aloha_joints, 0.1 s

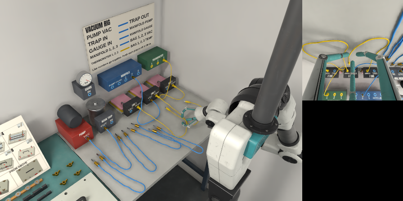R joints -28 25 2 124 10 -54 -40, 444 -388 34, 67 -5 -74, 43 84 33, 26, tips 0 -20 199, 17 10 200, -17 9 199. Torso joints 532. Base. Camera -149 555 1101, 51 -57 -64, -74 -67 0
[-0.484, 0.438, 0.042, 2.165, 0.168, -0.947, -0.699, 0.15, 0.000, -0.020, 0.199, 0.017, 0.010, 0.200, -0.017, 0.009, 0.199, 0.532, 0.000, 0.000, 0.000]

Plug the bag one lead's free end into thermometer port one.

[-0.478, 0.442, 0.042, 2.169, 0.172, -0.956, -0.697, 0.15, 0.000, -0.019, 0.199, 0.017, 0.010, 0.200, -0.016, 0.009, 0.199, 0.532, 0.000, 0.000, 0.000]
